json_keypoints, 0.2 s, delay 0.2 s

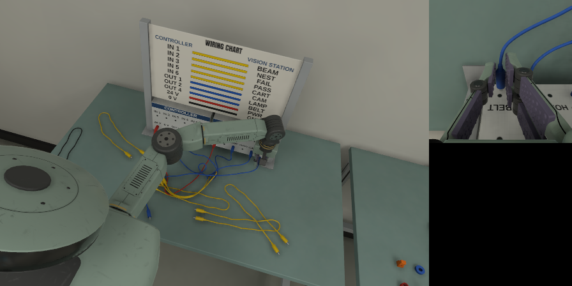R 785 -379 72, 18 0 -98, 0 100 0, 12. Base. Camera -31 -281 1041, 66 8 -75, 25 -96 12
{"arm": {"points": [764.2, -379.8, 189.7, 785.3, -395.6, 71.5, 785.4, -363.3, 71.6]}, "base": [0.0, 0.0, 0.000]}

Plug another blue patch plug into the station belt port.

{"arm": {"points": [770.6, -380.4, 190.2, 791.8, -390.2, 72.0, 791.8, -370.0, 72.1]}, "base": [0.1, 0.1, 0.000]}
